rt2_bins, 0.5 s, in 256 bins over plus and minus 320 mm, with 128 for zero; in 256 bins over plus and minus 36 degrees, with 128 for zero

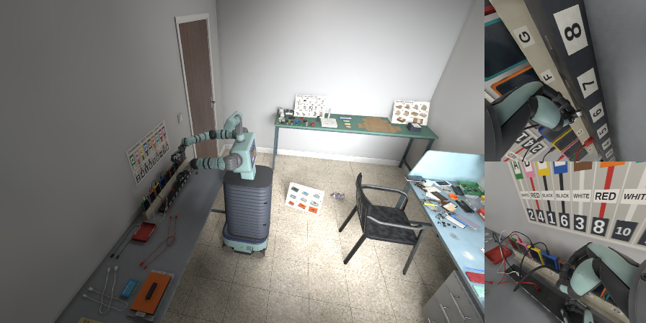R 588 124 1025, -23 69 -69, 97 20 -12, 0, tips 15 33 91, 16 44 91, 5 38 54. L 582 126 836, 7 91 -41, -99 13 11, 2, tips 8 -31 103, 18 -44 104, 3 -47 106. Base. Camera -325 1643 2147, 18 -81 -55, -98 -21 -1

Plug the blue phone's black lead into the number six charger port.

0 128 128 128 128 128 128 255 128 128 128 128 128 128 128 128 128 128 128 128 128 127 128 255 129 128 128 128 128 128 128 128 128 128 128 128
